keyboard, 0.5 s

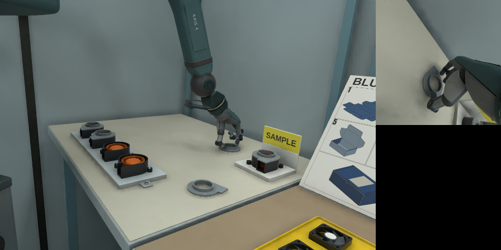R 154 275 839, 12 98 -12, 79 -2 61, 35, tips 15 13 110, 15 82 112, 6 44 74. Base. Camera 286, 1 24 97, 100 -5 0

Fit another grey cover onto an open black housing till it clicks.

> f5 x6 thumb 2 5 -4 index 1 -5 -4
